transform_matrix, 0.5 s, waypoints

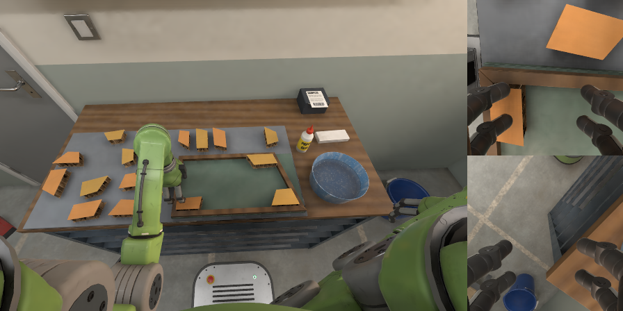R 228 -528 109, 0 0 -100, 75 66 0, 64, tips 18 -40 147, 18 40 147, -18 40 147, -18 -40 146. L 394 172 83, 0 -1 -100, 100 4 0, 70, tips 18 43 147, 18 -43 146, -18 -43 147, -18 43 147. Base. Head -3 56. Camera 101 -5 704, 56 -2 -83, -5 -100 0
right matrix: -0.660 0.751 0.002 0.228 0.751 0.660 0.004 -0.528 0.002 0.004 -1.000 0.109; gripper: 0.064; thumb: 0.018 -0.040 0.147; index: 0.018 0.040 0.147; middle: -0.018 0.040 0.147; ring: -0.018 -0.040 0.146
left matrix: -0.043 0.999 -0.004 0.394 0.999 0.043 -0.005 0.172 -0.005 -0.005 -1.000 0.083; gripper: 0.070; thumb: 0.018 0.043 0.147; index: 0.018 -0.043 0.146; middle: -0.018 -0.043 0.147; ring: -0.018 0.043 0.147
base: 0.000 0.000 0.000
head: -0.046 0.980

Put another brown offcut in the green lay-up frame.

right matrix: -0.660 0.752 0.000 0.229 0.752 0.660 0.004 -0.528 0.003 0.002 -1.000 0.109; index: 0.018 0.039 0.147; middle: -0.018 0.039 0.147
left matrix: -0.111 0.994 0.000 0.450 0.994 0.111 0.003 0.298 0.003 0.001 -1.000 0.083
